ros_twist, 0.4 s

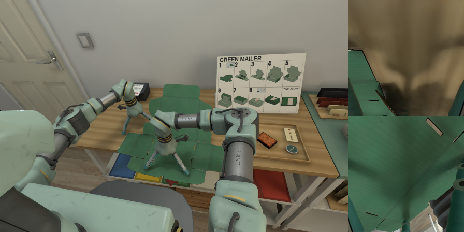R 433 1 803, -8 1 -100, -100 -1 8, 142, tips 0 -109 127, 92 53 133, -92 53 133. L 647 212 807, -1 -9 -100, 92 40 -4, 142, tips 0 108 127, 94 -54 130, -99 -60 124. Base. Camera 17 -189 1506, 69 22 -69, 20 -97 -11

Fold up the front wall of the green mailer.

right_twist: {linear: {x: -0.001, y: 0.000, z: 0.001}, angular: {x: 0.00, y: 0.00, z: 0.00}}
right_gripper: {position: 0.142}
right_thumb: {thumb_x: 0.000, thumb_y: 0.000, thumb_z: 0.000}
right_index: {index_x: 0.000, index_y: 0.000, index_z: 0.000}
right_middle: {middle_x: 0.000, middle_y: 0.000, middle_z: 0.000}
left_twist: {linear: {x: 0.002, y: 0.001, z: 0.000}, angular: {x: 0.00, y: 0.00, z: 0.00}}
left_gripper: {position: 0.142}
left_thumb: {thumb_x: 0.000, thumb_y: 0.000, thumb_z: 0.000}
left_index: {index_x: 0.000, index_y: 0.000, index_z: 0.000}
left_middle: {middle_x: 0.008, middle_y: 0.008, middle_z: 0.005}
cmd_vel: {linear: {x: 0.000, y: 0.000}, angular: {z: 0.000}}
